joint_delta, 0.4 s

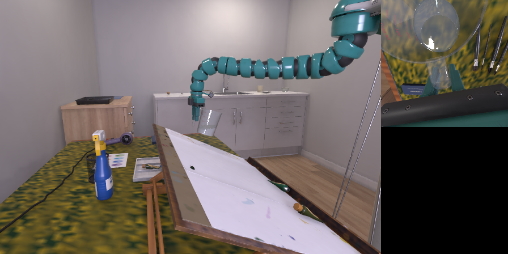R joints 64 29 -18 3 -2 -32 -42, 656 -600 161, 4 -3 -100, -24 97 -4, 22. Torso joints 674. Camera 936 609 388, -20 -96 -22, -98 21 -1

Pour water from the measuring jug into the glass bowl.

R522514466488528513723480 T492
